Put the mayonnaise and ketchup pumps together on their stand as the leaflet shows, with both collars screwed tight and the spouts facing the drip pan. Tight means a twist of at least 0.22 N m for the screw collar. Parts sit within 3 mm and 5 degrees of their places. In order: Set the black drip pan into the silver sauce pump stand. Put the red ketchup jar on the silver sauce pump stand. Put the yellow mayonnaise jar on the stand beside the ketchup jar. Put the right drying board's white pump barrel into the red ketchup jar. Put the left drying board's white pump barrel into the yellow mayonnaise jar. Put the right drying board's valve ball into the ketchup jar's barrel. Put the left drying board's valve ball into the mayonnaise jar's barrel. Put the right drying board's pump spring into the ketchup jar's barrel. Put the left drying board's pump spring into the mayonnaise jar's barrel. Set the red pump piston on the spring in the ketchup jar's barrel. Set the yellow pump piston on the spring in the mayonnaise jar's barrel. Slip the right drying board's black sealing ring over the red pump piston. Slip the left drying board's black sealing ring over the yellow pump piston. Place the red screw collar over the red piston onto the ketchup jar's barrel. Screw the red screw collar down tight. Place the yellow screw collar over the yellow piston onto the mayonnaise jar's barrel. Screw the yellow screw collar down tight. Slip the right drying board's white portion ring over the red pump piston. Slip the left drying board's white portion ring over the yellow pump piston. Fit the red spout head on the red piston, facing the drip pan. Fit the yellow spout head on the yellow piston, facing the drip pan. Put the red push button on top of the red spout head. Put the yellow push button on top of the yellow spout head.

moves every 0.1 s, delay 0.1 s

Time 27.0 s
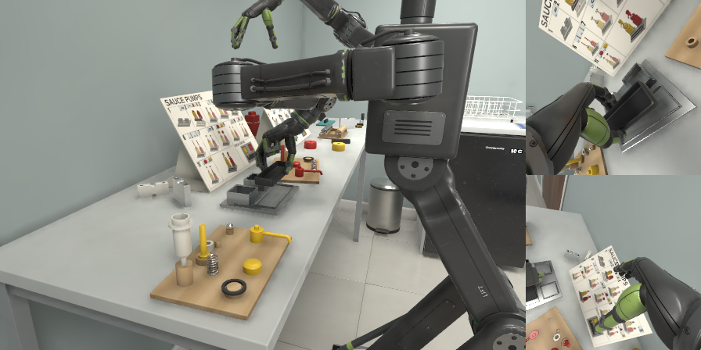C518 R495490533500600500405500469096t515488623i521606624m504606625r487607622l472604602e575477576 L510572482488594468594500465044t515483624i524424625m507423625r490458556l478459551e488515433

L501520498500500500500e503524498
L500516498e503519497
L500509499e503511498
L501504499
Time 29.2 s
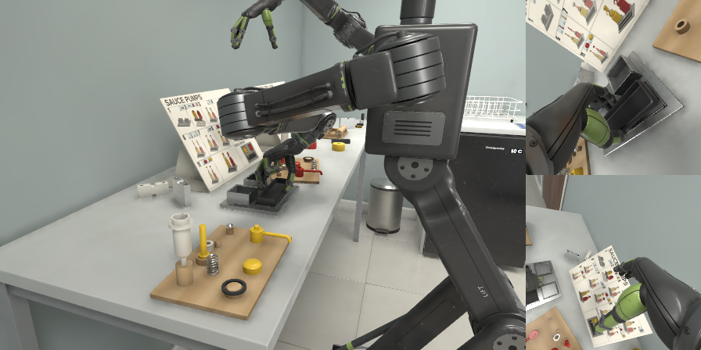C518 R495490533500600500405500469096t515488623i521606624m504606625r487607622l472604602e575477576 L509584482488594468594500466044t516483624i524424625m506424625r490457556l478458551e490527431

hold
L501500498
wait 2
Lt501483497i500508499m500508498
Lt500494500i500503500m500503500
Lt500501500i500499500m500499500
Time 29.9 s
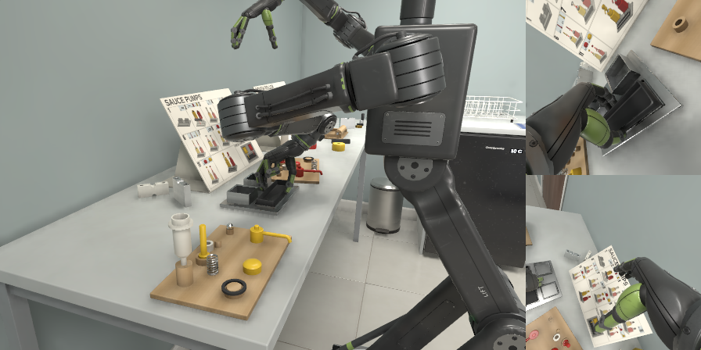C518 R495490533500600500405500469096t515488623i521606624m504606625r487607622l472604602e575478576 L510585482488594468594501466046t515484625i524423625m506423626r490457556l478458551e490528431

Lt500503500i500497500m500497500
Lt500505500i500495500m500495500
Lt500506500i500493500m500494500r500501502l501502502
Lt500504500i500496500m500496500r500502506l500501503
Lt500501500r500501504l501502505
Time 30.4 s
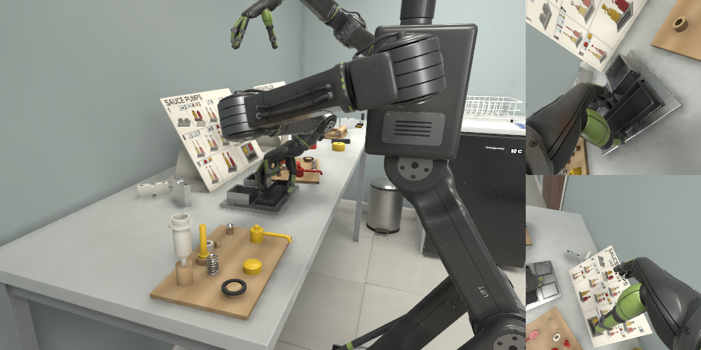C518 R495490533500600500405500469096t515488623i521606624m504606625r487607622l472604602e575478576 L510585482488594468594500466055t515489625i524418625m506418626r490458557l478458552e490529431

L500498499r500501503l500501503
L500493499r500500502l500500502e498493502
L500486499l500500502e497485503
L500480499r500500502e496480504
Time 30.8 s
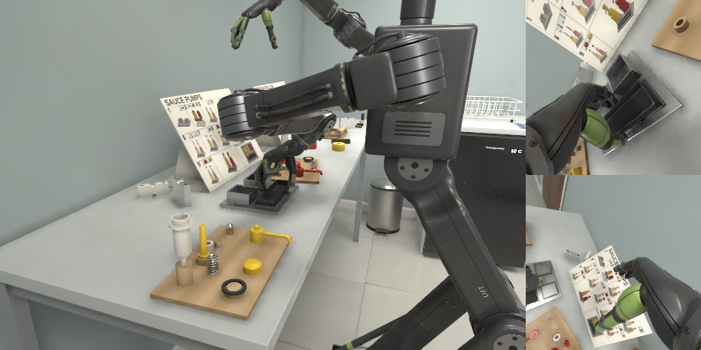C518 R495490533500600500405500469096t515488623i521606624m504606625r487607622l472604602e575478576 L509584482488594468594501466058t515490625i524417625m506417626r490459562l478460556e490526432

L500477499r500500502e496477504
L499477498500501500500r500500502l501500502e496479501
L497477498501502500500r500500502e495480497
L494477495501506499500r500500502e492480489
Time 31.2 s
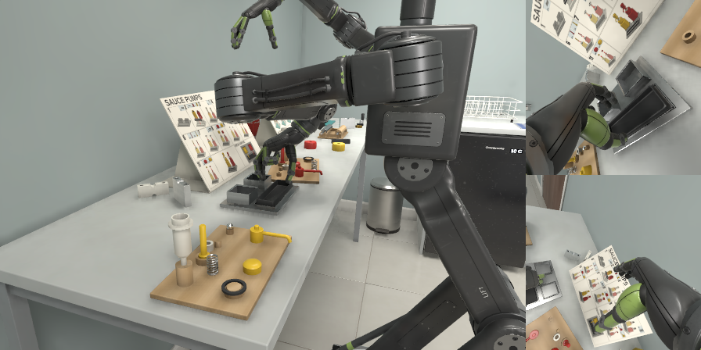C518 R495490533500600500405500469096t515488623i521606624m504606625r487607622l472604602e575477576 L509575482487594468594501465058t515490625i524417625m506417626r490459564l478460558e488518432

L491474492502511498500t500501500i500499500m500499500l500501501e488471480
Re499503500 L486470489503514498500e486457470
L484467487503516497500t500502500i500498500m500498500e487457461
L483465487504517497500e489467453
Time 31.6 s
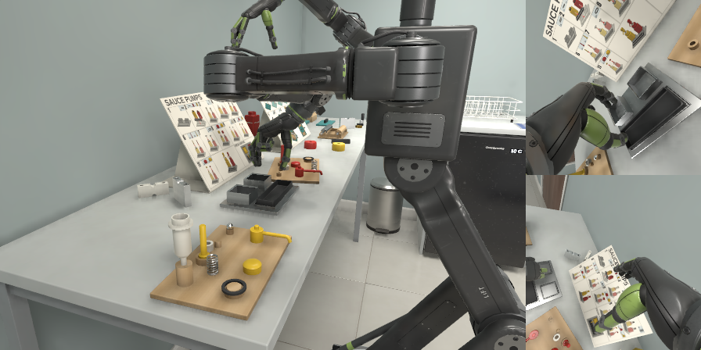C518 R495490533500600500405500469096t515488623i521606624m504606625r487607622l472604602e574478576 L504563479485595474586500450059t515490625i524416625m506416626r490459566l479461560e482501420

L482467486504517497500t500502500m500498500e492477448
L482468487504517497500
L482469488503517497500i500499500
L481470488503517498500t500501500
